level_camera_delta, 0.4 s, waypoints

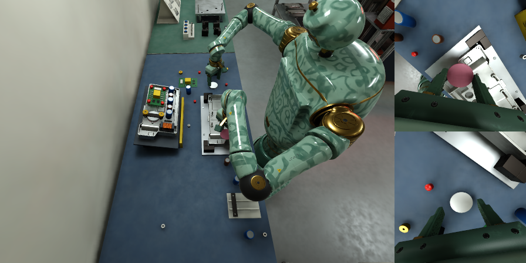R 92 773 873, 1 100 -1, -70 0 -71, 72. L 122 696 445, 0 100 -1, -62 0 78, 54. Base. Camera 819, -1 84 55, 100 1 0

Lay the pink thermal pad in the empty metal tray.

R500500500500500500500 L478516581501486500490 B500500500
